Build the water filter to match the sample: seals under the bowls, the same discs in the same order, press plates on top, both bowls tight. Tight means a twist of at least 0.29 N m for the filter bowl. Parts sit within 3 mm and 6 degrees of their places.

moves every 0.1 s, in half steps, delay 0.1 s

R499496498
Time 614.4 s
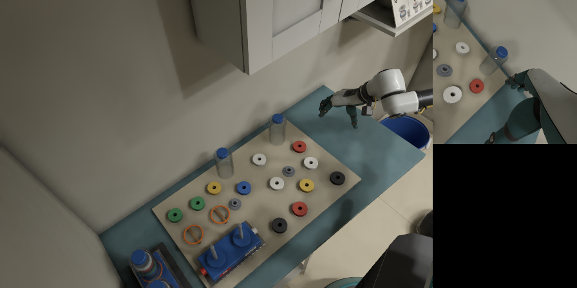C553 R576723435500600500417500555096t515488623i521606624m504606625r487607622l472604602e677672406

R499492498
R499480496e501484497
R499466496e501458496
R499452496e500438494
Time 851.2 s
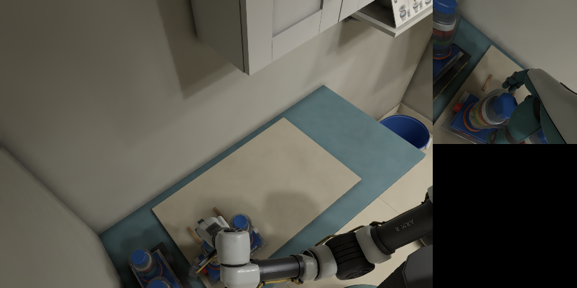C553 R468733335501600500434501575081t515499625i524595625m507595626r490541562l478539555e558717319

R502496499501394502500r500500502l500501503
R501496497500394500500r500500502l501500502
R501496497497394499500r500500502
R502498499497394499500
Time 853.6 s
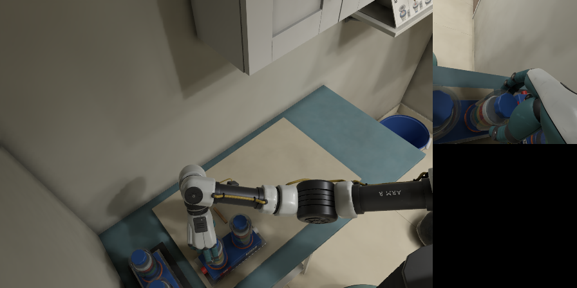C553 R468733335500600500505500400062t515508625i524585625m507585626r490541566l479539560e540693344

R504498501500576500500t502532495i499484499m499484496l501500497
R504498499500592500500t502529495r500500497
R504496499500604500500t502531494i498481498m500481496r500500497l501501497
R504496499501608502500
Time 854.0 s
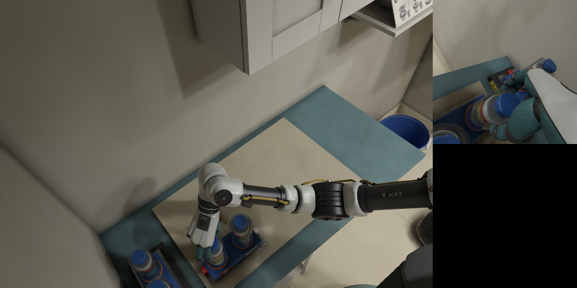C553 R468733335501600501453501412059t515511625i524585625m506585625r490540563l479539557e552708351

R502496499501612502500r500500497l500500498
R502496499501612502500r500500497l500500498
R502496499501612502500
R502496499502612499500
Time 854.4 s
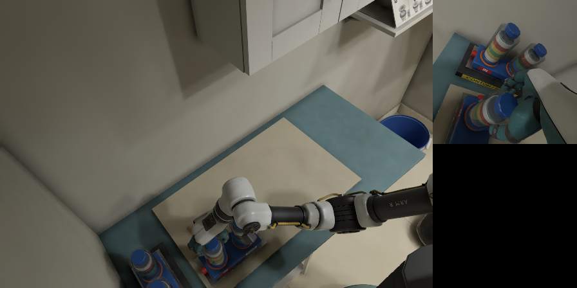C553 R468733335501600500404500472059t515511625i524584625m507585625r490540559l479539554e562719344

R502498499502610499500r500501498l500501498
R504498499503612501500
R504496501503612501500
R504496501502610499500t502532493r499501499l500501499
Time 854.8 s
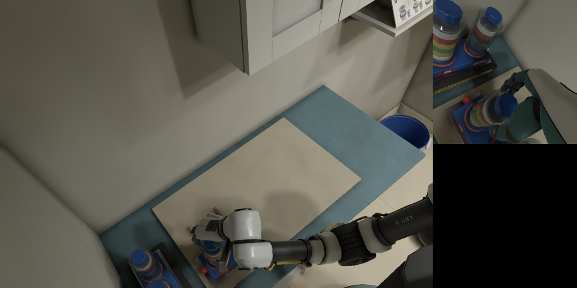C553 R468733335500600499413501550059t515510625i524584625m507584625r490541557l479540552e561720324

R504498499502596499500
R504500499502568499500
R504500501502548499500
R504502501502542499500
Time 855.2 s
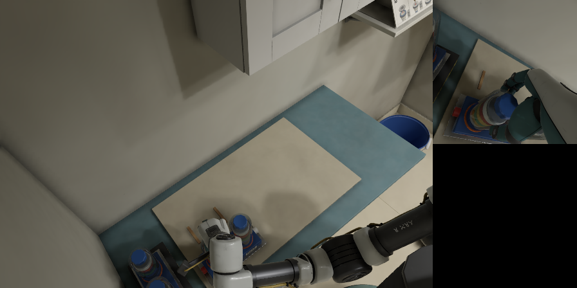C553 R468733335500600500463500593059t514510624i524583625m507584625r490542556l478541551e553712315

R504504501500538500500
R506504500500528500500
R506502500499518498500t508533494i497484498r500501500
hold
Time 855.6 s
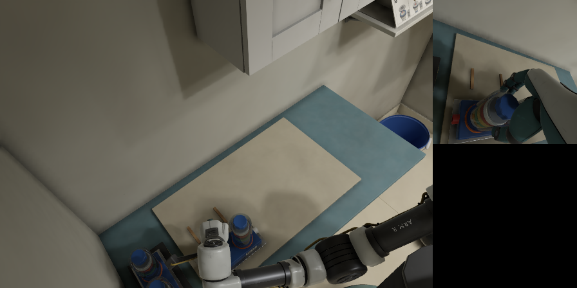C553 R468733335499600500488500599059t510509624i525582625m507584625r490542556l478541551e549707313

hold
R508500499t508526497i497489499m499487498
R506498500t503509500i499496500m500496500
R506496500t500499500i500501500m500501500
R506492498t500497500i500503500m500503500
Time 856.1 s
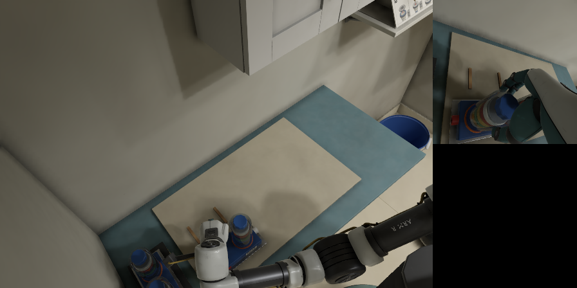C553 R468733335500600500491500600060t510508624i526583625m508585626r490543556l478541551e548706313

R506466498t500496500i499505500m500505500
R506438498503498501500t502487500i498513500m499513500r500498503l500500503
R513426496509488501500t503490500i498511500m499508500r500498506l500499503
R525432494515478501500t504495500i499506500r500500505l501498506
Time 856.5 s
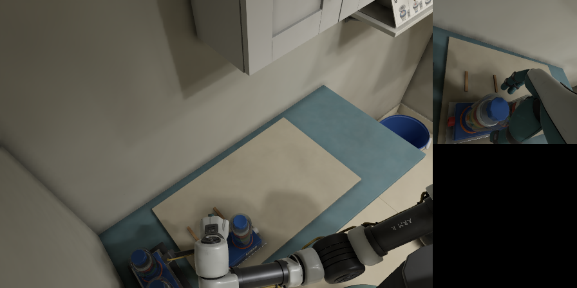C553 R469725335500600502490498599079t511499624i525593626m507594626r490541558l478541552e547704313

R537440492520474502500i499500500r500500503l500499503
R546448491520474504500r500500502l500500503
R548454493518476505500t501501500r500500502l500500502
R546458493516480503500r500500502
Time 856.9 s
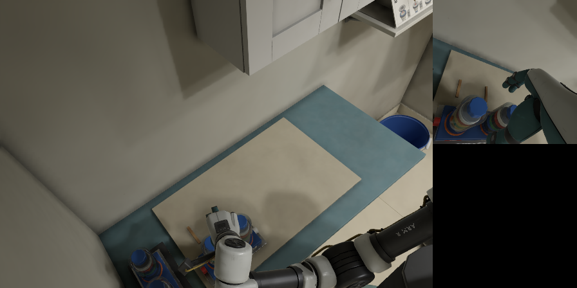C553 R476714334496599514472485595083t514498624i524595625m507595626r490541562l478540557e553709309

R530472496509488503500r500500502
Rr500500502l501500501
hold
Rr500499501l500500501
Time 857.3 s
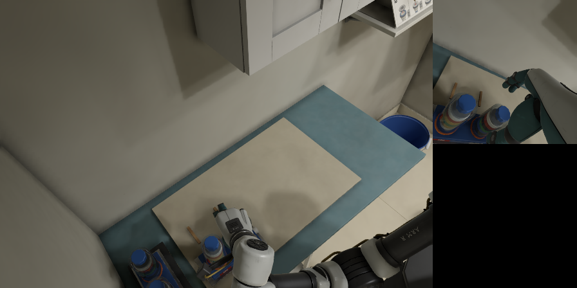C553 R481709334493598519465479592082t515498624i524595625m507595626r490541565l479540558e558714306

Rr500499501
hold
hold
hold
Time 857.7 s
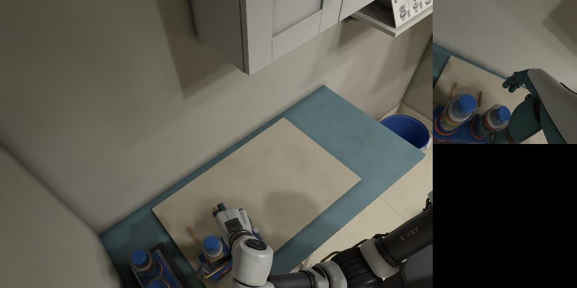C553 R481709334493598519466479592082t515498624i524595625m507595626r490540566l478540559e558714306

hold
hold
hold
hold
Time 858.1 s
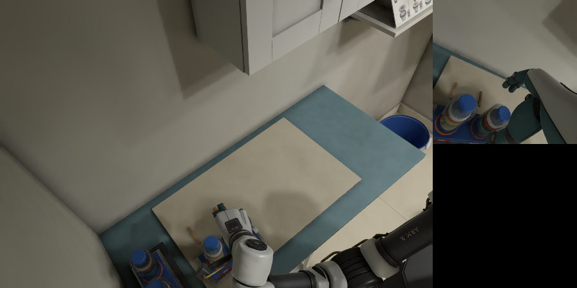C553 R481709334493598519466479592082t515498624i524595625m507595626r490540566l478540559e558714306

done
